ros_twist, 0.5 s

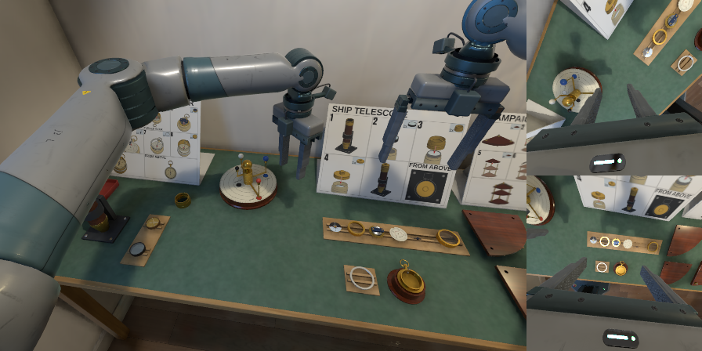R 590 -238 305, 0 0 -100, 0 -100 0, 128. L 655 24 189, 0 0 -100, -70 -71 0, 60. Base. Head 10 42. Camera 139 13 622, 73 13 -67, 17 -99 0

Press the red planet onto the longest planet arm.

finished: true
